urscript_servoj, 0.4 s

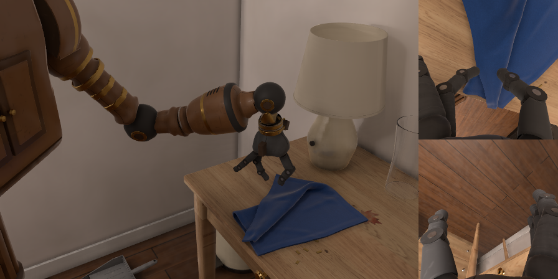R joints 23 0 80 0 -103 -90, 579 -237 18, 0 0 -100, 0 100 0, 126, tips 0 -75 145, 23 74 147, 0 74 147, -23 74 147. L joints 21 25 91 21 -106 157, 565 414 95, 9 7 -99, 93 -37 6, 26, tips 0 23 145, 23 -98 133, 0 -21 147, -23 -101 131. Torso joints 768. Camera 651 -502 722, -24 84 -49, 96 27 -1
servoj([0.4018, 0.0003, 1.4026, 0.0003, -1.8044, -1.5706]) # right
rq_move(0) # right
set_thumb([0.000, -0.075, 0.145]) # right
set_index([0.023, 0.074, 0.147]) # right
set_middle([0.000, 0.074, 0.147]) # right
set_ring([-0.023, 0.074, 0.147]) # right
servoj([0.3664, 0.4316, 1.5819, 0.3619, -1.8549, 2.7478]) # left
rq_move(202) # left
set_thumb([0.000, 0.023, 0.145]) # left
set_index([0.023, -0.098, 0.133]) # left
set_middle([0.000, -0.021, 0.147]) # left
set_ring([-0.023, -0.101, 0.131]) # left
set_torso([0.768])

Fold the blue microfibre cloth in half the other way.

servoj([0.4570, 0.5130, 1.3316, 0.3131, -1.7604, 2.8949]) # left
rq_move(200) # left
set_thumb([0.000, 0.024, 0.145]) # left
set_index([0.023, -0.102, 0.129]) # left
set_ring([-0.023, -0.103, 0.129]) # left
